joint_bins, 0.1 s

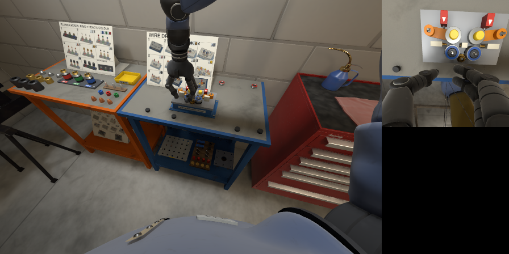R joints 129 17 -123 114 -57 26 -66, 666 -5 120, 0 0 -100, -35 -94 0, 34, tips 0 -29 176, 15 27 178, -15 28 178. Torso joints 606. Base. Camera 132 -10 536, 63 -4 -77, -7 -100 0

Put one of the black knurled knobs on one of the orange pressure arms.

124 123 128 129 132 123 121 56 128 128 128 128 128 128 128 128 128 128 128 128 128
